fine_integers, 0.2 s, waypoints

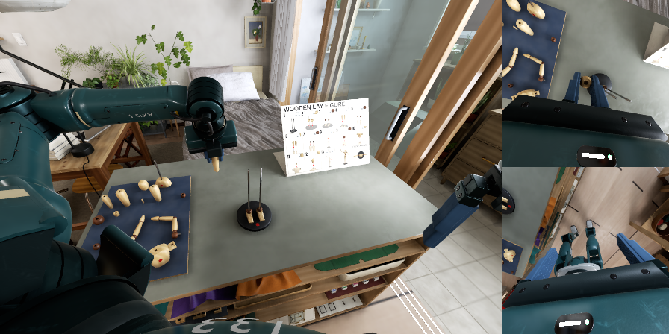R 326 -133 363, 0 0 -100, 0 -100 0, 110. L 423 354 259, 32 30 -90, 72 -69 2, 19. Base. Head 31 38. Camera 103 45 570, 67 41 -62, 52 -86 0
32645,-13305,36298,-31407,10,-9,11000,42283,35426,25927,-26819,-11530,-6273,1935,0,0,0,5446,6709

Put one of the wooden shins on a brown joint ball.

32642,-13304,36304,-31398,10,-5,11000,44213,30468,27685,-26911,-11597,-6204,1353,-33,-2,3,5440,6710
